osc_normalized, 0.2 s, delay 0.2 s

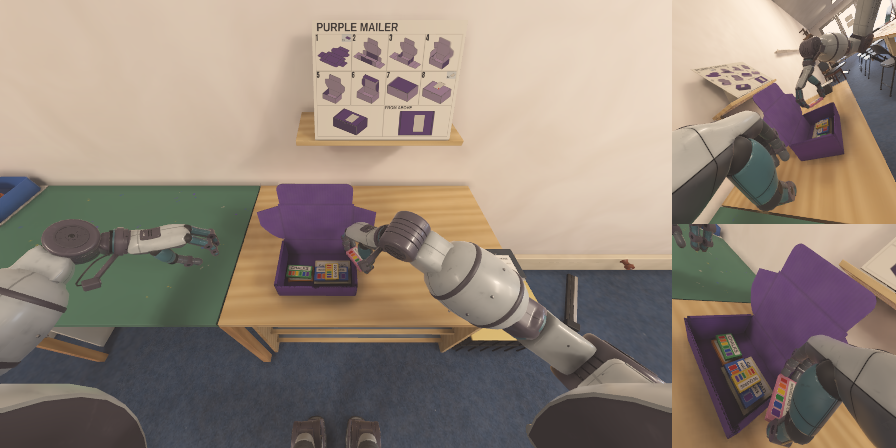R 489 -67 931, 0 0 -100, 87 50 0, 76, tips 21 10 153, 30 105 155, 6 107 154. L 465 375 977, 17 -33 -93, -44 82 -38, 35, tips 22 -30 153, 30 -86 154, 6 -86 154. Base. Head 0 50. Camera 107 0 1542, 64 0 -77, 0 -100 0

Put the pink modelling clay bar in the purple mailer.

[0.001, 0.153, -0.002, 0.000, 0.000, 0.000, -0.02, 0.000, 0.000, 0.000, 0.000, 0.000, 0.000, 0.000, 0.000, 0.000, 0.000, 0.000, 0.000, 0.000, 0.000, 0.000, 0.41, 0.000, 0.000, 0.000, 0.000, 0.000, 0.000, 0.000, 0.000, 0.000, 0.000, 0.000, 0.000, 0.000, 0.000]
